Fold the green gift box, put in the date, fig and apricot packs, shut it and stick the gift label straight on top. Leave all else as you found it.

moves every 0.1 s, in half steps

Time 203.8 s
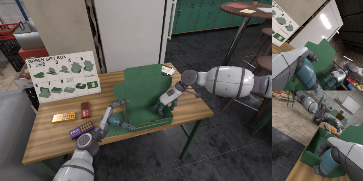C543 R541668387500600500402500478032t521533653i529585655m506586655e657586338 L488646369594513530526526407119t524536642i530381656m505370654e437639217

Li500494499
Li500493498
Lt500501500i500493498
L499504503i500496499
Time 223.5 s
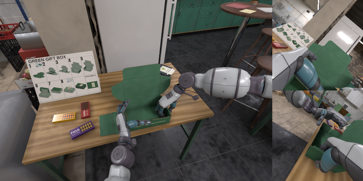C543 R543674388509600503403509479004t522553651i529577652m506578652e653585339 L496651375561512578574526438119t524538640i530372654m506370654e471658205

L499502506
hold
hold
R503532501
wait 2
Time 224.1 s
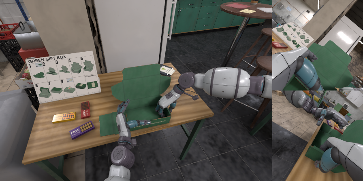C543 R543674388509600502403509479004t522553651i529576652m506578652e653585339 L496651375561512578574526438119t524538640i530372654m506370654e472658205

hold
L497502507
L495502511
hold
hold
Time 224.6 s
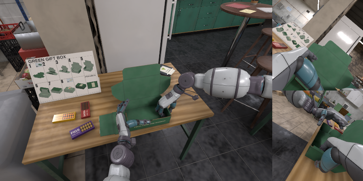C543 R543674388509600502403509479004t522553651i529576652m506578652e653585339 L496651376562512578574526438119t524538640i530372654m506370654e471658206

hold
R503530501 L501482502499502503500t497473512i500503500m500504500
R503528501 L503464501500506507500t497469513i500506500m500508500
R503526501 L504464507500514517500t498472510i500508500m500510501
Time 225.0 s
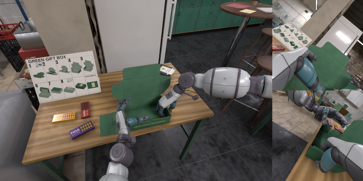C543 R543674388509600502403509479004t522553651i529576652m506578652e653585339 L497646376563514576571529436115t522513652i529379656m506376654e465656206

R503524501 L506484513500522524500t499483503i500507499m500510500
R503522501 L506492520500526529500t500488500i500507499m500511500
L506496520500526532500t500490500i500509500m500511500
L506496520500526532500t500490500i500510500m500511500
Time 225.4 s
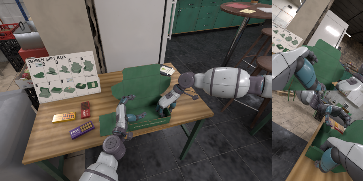C543 R543674388509600502403510479004t522553651i529577652m506578652e653585339 L499644378570528565552542426086t521496653i529389655m506390654e444644214

L507496517499528530500t500490500i500510500m499510500
L507496517499528530500t500489500i500510500m499510500
L507494517499526530500t500490500i500511500m500511500
L510496518499526530500t500490500i500511500m500511500
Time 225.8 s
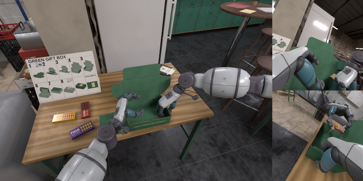C543 R543674388509600502403510479004t522553651i529577652m506578652e653585339 L501643381574543552528550418059t521483653i529403655m506404654e428629225

L508496519499526530500t500491500i500511500m500511500
L508496519500526532500t500491500i500505500m500505500
L508494519500526532500t500492500i500505500m500504500e449400571
L510494518497526531500t500496499i500505499m500503499e456396574
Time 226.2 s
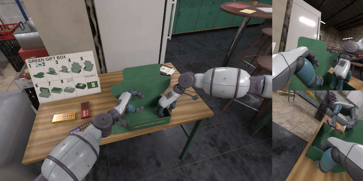C543 R543674388509600502403510479004t522553651i529577652m506578652e653585339 L503642383571559539502554416040t521473653i529412655m506412654e417612238

L508494519497526531500t500501500i501501500m500501500e468402570
L510498518497526531500t500499500i501500500m500501500e478412568
L511496519500526532500t501492499i500504500m500502500e487418567
L512496518500526532500t500499500i499500500m500501500e494422567
